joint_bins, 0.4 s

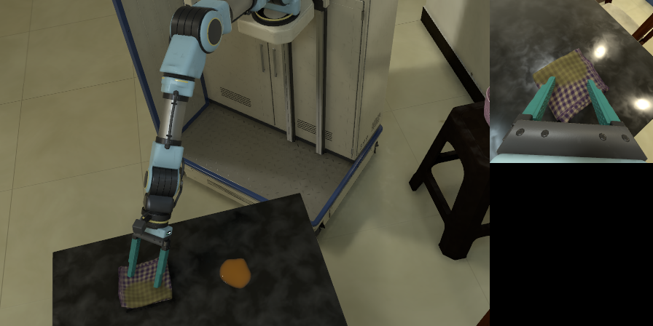R joints 84 68 8 65 135 -7 39, 301 -960 772, 11 -66 -74, -99 -17 0, 64. Torso joints 630. Camera 951 -1267 1950, -42 47 -77, 82 56 -10

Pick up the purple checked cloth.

127 131 127 126 128 129 129 204 128
